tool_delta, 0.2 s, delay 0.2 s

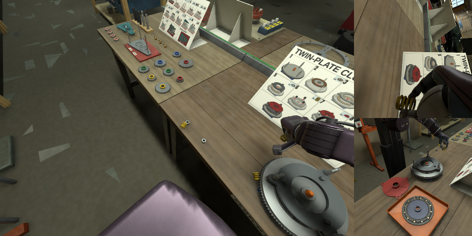R 367 425 225, 45 89 -2, 4 0 100, 9, tips 13 24 104, 13 53 105, 6 37 52, -8 35 47, -18 35 43. Base. Head 50 55. Camera 1429, 0 82 57, 100 0 0

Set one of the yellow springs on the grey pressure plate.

R472464514499479498491t501515496i502487495m500500500r499501499l500500500 B500500500
